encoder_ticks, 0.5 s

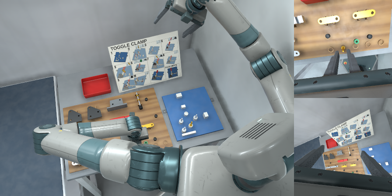R joints 84 -10 -49 69 62 -97 72, 683 221 557, 23 43 -87, -2 -89 -45, 128. L joints 27 67 -74 131 43 -75 90, 313 338 72, 0 0 -100, 38 -93 0, 26. Torso joints 928. Camera -100 211 1292, 50 8 -86, 13 -99 -1
3007,1939,1491,2837,2757,946,2867,128,2354,2808,1207,3541,2539,1200,3071,26,928

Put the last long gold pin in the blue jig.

3007,1939,1492,2837,2757,946,2867,128,2336,2787,1200,3495,2519,1228,3058,26,928
